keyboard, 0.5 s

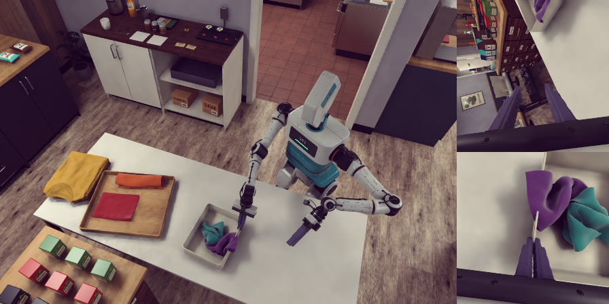R 58 1654 815, -16 93 -34, -90 0 44, 4. L 295 1455 634, -68 50 -54, 39 87 31, 51. Base. Camera 1721, 0 77 64, 100 1 0

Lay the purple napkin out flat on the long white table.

R> z15
